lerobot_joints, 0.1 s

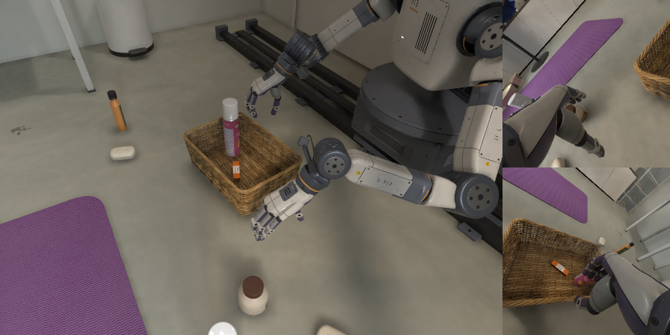R joints 42 21 -51 110 16 -97 56, 545 -65 217, 1 0 -100, 100 -4 1, 44, tips 15 17 124, 21 76 125, 4 76 125, -13 77 122, -28 79 109. L joints 23 34 -16 97 25 -75 23, 599 322 149, 0 0 -100, -100 -9 0, 96, tips 15 12 123, 21 -106 124, 4 -106 125, -13 -107 122, -28 -104 102. Torso joints 11. Base. Camera 772 833 817, -15 -73 -67, -98 21 0
{"right_j1.pos": 42.1, "right_j2.pos": 20.9, "right_j3.pos": -50.8, "right_j4.pos": 110.3, "right_j5.pos": 16.2, "right_j6.pos": -97.5, "right_j7.pos": 55.7, "right_grip.pos": 46, "right_thumb_x.pos": 15.2, "right_thumb_y.pos": 17.0, "right_thumb_z.pos": 124.2, "right_index_x.pos": 21.0, "right_index_y.pos": 76.1, "right_index_z.pos": 125.2, "right_middle_x.pos": 4.2, "right_middle_y.pos": 76.5, "right_middle_z.pos": 125.4, "right_ring_x.pos": -12.7, "right_ring_y.pos": 76.5, "right_ring_z.pos": 121.6, "right_little_x.pos": -28.0, "right_little_y.pos": 79.1, "right_little_z.pos": 108.9, "left_j1.pos": 22.8, "left_j2.pos": 34.1, "left_j3.pos": -16.0, "left_j4.pos": 97.0, "left_j5.pos": 25.5, "left_j6.pos": -74.7, "left_j7.pos": 22.8, "left_grip.pos": 100, "left_thumb_x.pos": 15.1, "left_thumb_y.pos": 12.0, "left_thumb_z.pos": 123.1, "left_index_x.pos": 21.1, "left_index_y.pos": -105.7, "left_index_z.pos": 124.2, "left_middle_x.pos": 4.0, "left_middle_y.pos": -106.2, "left_middle_z.pos": 125.3, "left_ring_x.pos": -12.5, "left_ring_y.pos": -106.9, "left_ring_z.pos": 121.5, "left_little_x.pos": -28.1, "left_little_y.pos": -104.4, "left_little_z.pos": 102.2, "t1.pos": 10.9, "forward.pos": 0.0, "left.pos": 0.0, "turn_left.pos": 0.0}

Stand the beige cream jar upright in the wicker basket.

{"right_j1.pos": 40.0, "right_j2.pos": 28.0, "right_j3.pos": -46.2, "right_j4.pos": 118.4, "right_j5.pos": 21.2, "right_j6.pos": -99.5, "right_j7.pos": 53.2, "right_grip.pos": 46, "right_thumb_x.pos": 15.4, "right_thumb_y.pos": 16.7, "right_thumb_z.pos": 124.2, "right_index_x.pos": 21.0, "right_index_y.pos": 76.6, "right_index_z.pos": 125.1, "right_middle_x.pos": 4.3, "right_middle_y.pos": 76.9, "right_middle_z.pos": 125.3, "right_ring_x.pos": -12.6, "right_ring_y.pos": 76.6, "right_ring_z.pos": 121.6, "right_little_x.pos": -28.0, "right_little_y.pos": 79.2, "right_little_z.pos": 108.9, "left_j1.pos": 27.5, "left_j2.pos": 34.0, "left_j3.pos": -15.7, "left_j4.pos": 85.7, "left_j5.pos": 27.5, "left_j6.pos": -69.3, "left_j7.pos": 17.9, "left_grip.pos": 100, "left_thumb_x.pos": 15.1, "left_thumb_y.pos": 12.0, "left_thumb_z.pos": 123.1, "left_index_x.pos": 21.1, "left_index_y.pos": -105.6, "left_index_z.pos": 124.2, "left_middle_x.pos": 4.0, "left_middle_y.pos": -106.2, "left_middle_z.pos": 125.3, "left_ring_x.pos": -12.6, "left_ring_y.pos": -106.9, "left_ring_z.pos": 121.5, "left_little_x.pos": -28.1, "left_little_y.pos": -104.4, "left_little_z.pos": 102.2, "t1.pos": 10.8, "forward.pos": 0.1, "left.pos": -0.2, "turn_left.pos": 0.0}
